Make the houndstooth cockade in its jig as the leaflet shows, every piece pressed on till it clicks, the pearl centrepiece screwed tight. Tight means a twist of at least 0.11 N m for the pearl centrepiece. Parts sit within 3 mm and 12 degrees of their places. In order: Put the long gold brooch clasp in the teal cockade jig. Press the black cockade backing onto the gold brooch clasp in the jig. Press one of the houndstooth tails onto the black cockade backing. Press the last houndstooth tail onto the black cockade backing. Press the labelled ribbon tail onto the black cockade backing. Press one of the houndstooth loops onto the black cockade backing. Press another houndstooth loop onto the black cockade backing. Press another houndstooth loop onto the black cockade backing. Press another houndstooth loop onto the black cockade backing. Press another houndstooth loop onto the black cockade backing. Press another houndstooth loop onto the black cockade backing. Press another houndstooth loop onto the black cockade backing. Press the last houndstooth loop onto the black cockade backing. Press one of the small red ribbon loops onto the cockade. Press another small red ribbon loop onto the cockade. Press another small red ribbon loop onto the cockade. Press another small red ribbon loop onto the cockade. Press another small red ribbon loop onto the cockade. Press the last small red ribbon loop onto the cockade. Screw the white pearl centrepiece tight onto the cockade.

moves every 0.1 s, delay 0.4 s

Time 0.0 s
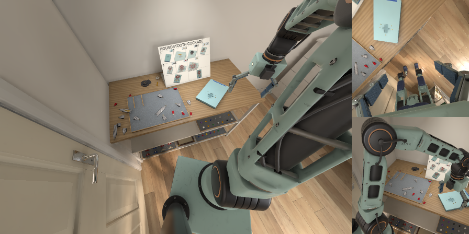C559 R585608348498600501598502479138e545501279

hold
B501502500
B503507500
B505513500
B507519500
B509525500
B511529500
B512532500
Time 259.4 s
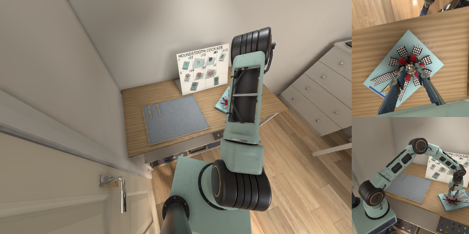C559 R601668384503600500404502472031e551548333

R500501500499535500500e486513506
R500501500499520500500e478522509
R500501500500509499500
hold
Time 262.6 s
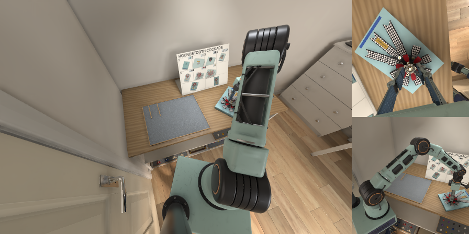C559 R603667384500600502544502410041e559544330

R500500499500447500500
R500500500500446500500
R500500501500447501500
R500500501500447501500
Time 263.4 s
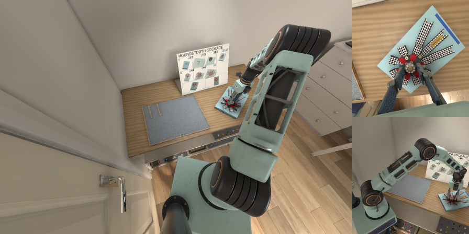C559 R603667386497600499586503551041e573542323

R500502500500447500500
R500502501500447500500
R500501500500450500500
R499500500500463500500
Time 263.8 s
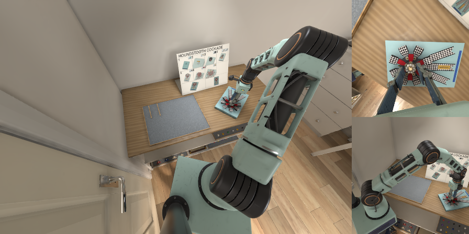C559 R602667386498600498531503595041e580542320

R499501500500476501500
R500501500500488501500
R500501500500497500460
R500500499
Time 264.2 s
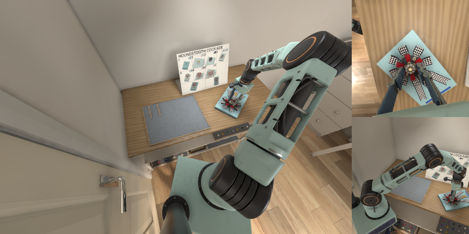C559 R601668385501600497445503583041e586544317

hold
hold
R500500501
hold
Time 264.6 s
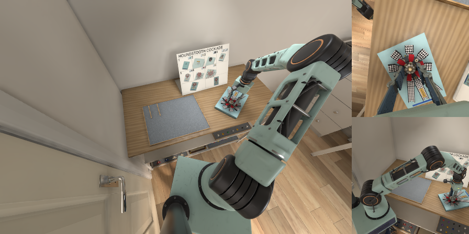C559 R601668385501600497427502569040e588545316

hold
hold
R500500500500506500500
R500500500500516500500
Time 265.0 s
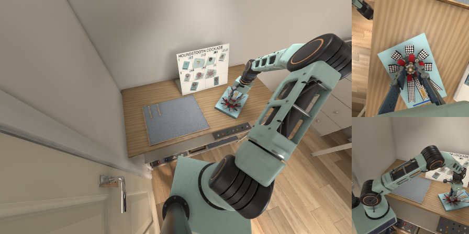C559 R601668385501600497428503569031e588545316

R500500500500531500500
R500501500500544500500
R500501500500551500500
R500501500500554499500
R500501500499554499500
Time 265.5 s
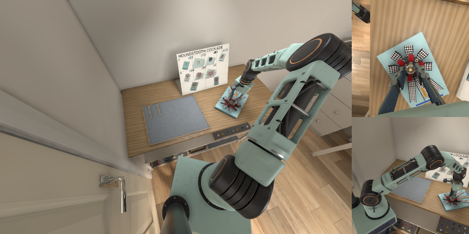C559 R601668385501600497433503574031e587545316

R500501499499553500500
R501501499500554500500
R500501499500554500500
R500501500499554500500e481501510
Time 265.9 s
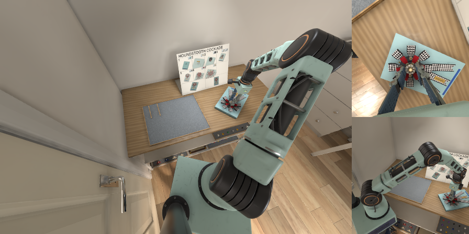C559 R602668386499600498505502600031e581543319

R500500500499553500500
R500500500499553500500
R500500499500554500500
R499500499500554500500
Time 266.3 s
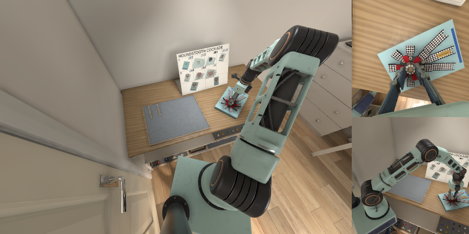C559 R602668386498600500570502572031e574542322

R499500500500553500500
R499500500499554500500
R499500500499553500500
R499500500500554500500
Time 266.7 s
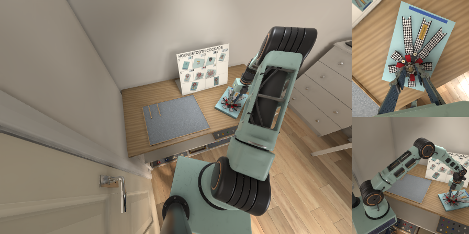C559 R603668385498600501599503487031e567543326

R499500500500554500500
R499500500500554500500
R499500500500554500500e482508507
R499500500500553500500
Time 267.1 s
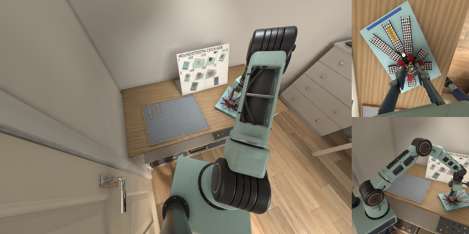C559 R603668384499600502559502419031e560544329

R499500500500553500500
R499500500500553500500
R499500500500554500500
R499500501500554500500
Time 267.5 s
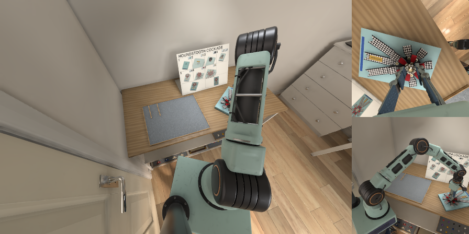C559 R602668384501600502479502402031e553547332

R499500501500553500500
R500500501500553500500
R500500501500554500500
R500500501500552500500e487512505
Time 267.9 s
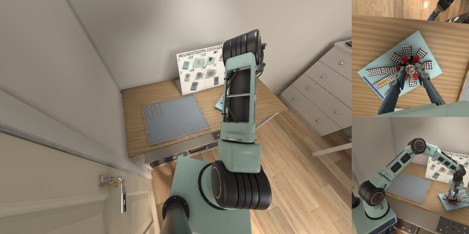C559 R602668384502600501414502448031e547550335

R500500501500548499500
R500500501500533499500
R500500501500518500500
hold
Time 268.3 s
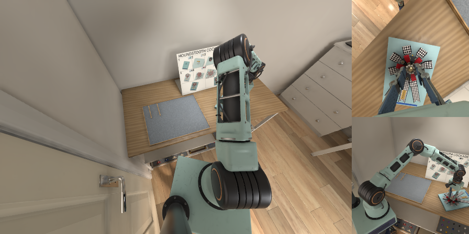C559 R601668384502600498404502526031e543555337

hold
hold
R500500500501497500500
R500500500501494500500
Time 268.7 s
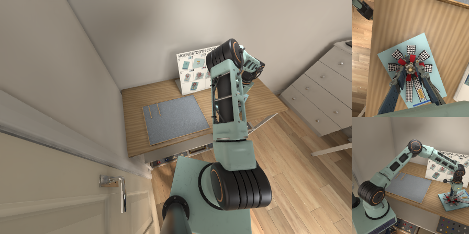C559 R601668385501600497429503570032e539558338

R500500500500496500500
hold
R500499500
R500497499501499499500
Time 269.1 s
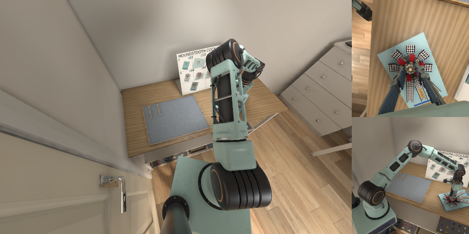C559 R601668385501600497429503570031e539558338

hold
R500498500501500500500
hold
hold
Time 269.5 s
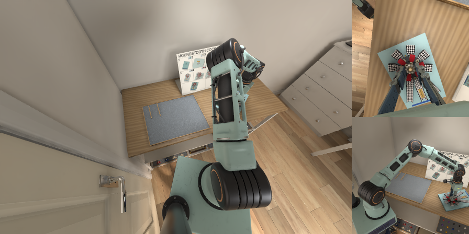C559 R601668385501600497426503567031e539558338

R500501500
R500503500
R500503500500499500500
R500501500500499500515
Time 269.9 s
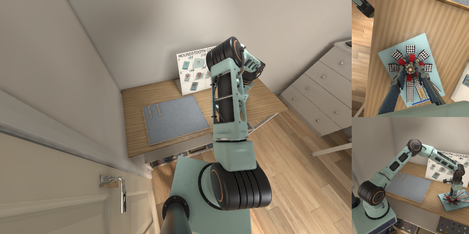C559 R601667385502600499426502567031e539557338

R500500500500500500510
hold
hold
hold
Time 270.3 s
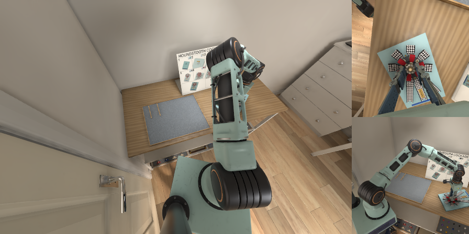C559 R601668385502600499425502567031e539557338

hold
R500498500
R500493500500500500504
R499481498
R497469494500500500517
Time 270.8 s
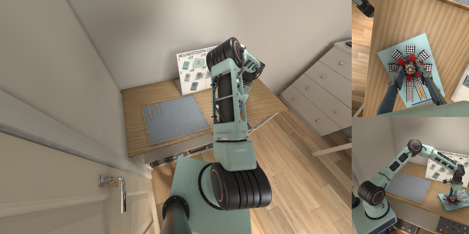C559 R601668385502600499425502567041e539557338

R492460485
R487455475499500500520
R483459466e477463478
R482467462499500501516e477466476
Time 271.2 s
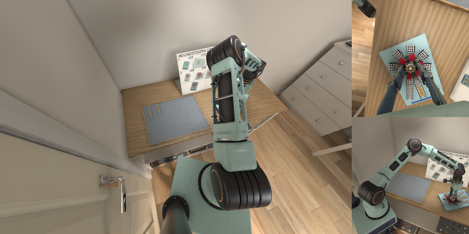C559 R601664385502600499425502567045e538554337

R485481469
R490492481
R496498492498500500500
R499500497
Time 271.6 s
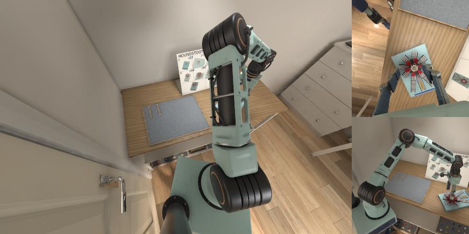C559 R596646374502600499425502567071e530539328

hold
hold
hold
hold
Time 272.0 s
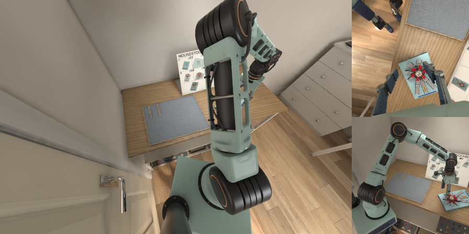C559 R591640365502600499426502567080e525531322

hold
hold
hold
hold
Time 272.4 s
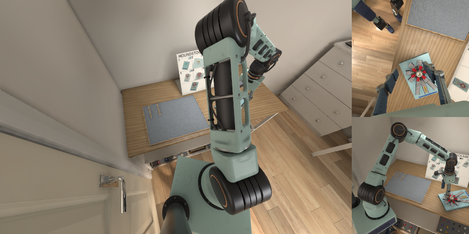C559 R591640365501600498426503567080e525532322

hold
hold
hold
hold
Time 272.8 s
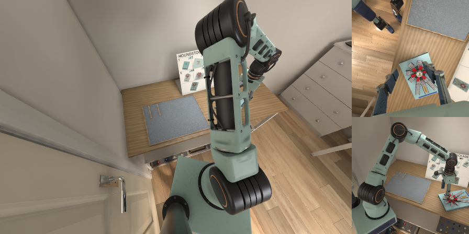C559 R591640365501600498425503567080e525532322

done
